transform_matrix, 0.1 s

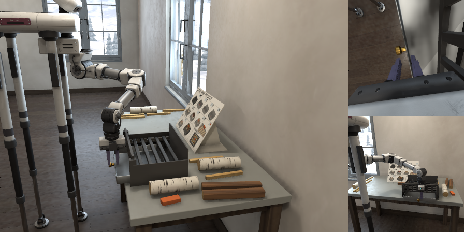R 374 -526 811, 0 0 -100, 100 2 0, 26. Base. Camera 348 -1700 1424, 24 92 -32, 97 -25 2
matrix: -0.019 1.000 0.000 0.374 1.000 0.019 0.001 -0.526 0.001 0.000 -1.000 0.811; gripper: 0.026
base: 0.000 0.000 0.000

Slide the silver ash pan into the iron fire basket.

matrix: -0.157 0.987 0.015 0.353 0.986 0.158 -0.049 -0.525 -0.051 0.007 -0.999 0.824
